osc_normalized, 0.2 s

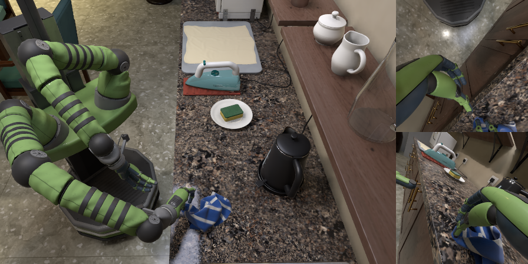R 728 20 23, -6 37 -93, -15 91 38, 17, tips 15 26 146, 23 58 144, 6 57 144. L 583 -19 38, 80 37 -47, 43 19 88, 50, tips 15 -9 146, 23 -73 144, 6 -73 144. Camera 1096 -303 991, -45 47 -76, 72 70 1

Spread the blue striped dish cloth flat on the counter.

[-0.021, -0.017, 0.003, 0.000, 0.000, 0.000, 0.69, -0.003, -0.007, 0.001, 0.000, 0.000, 0.000, 0.000, 0.000, 0.000, 0.000, 0.000, 0.000, 0.000, 0.000, 0.000, 0.16, 0.000, 0.000, 0.000, 0.000, 0.000, 0.000, 0.000, 0.000, 0.000]
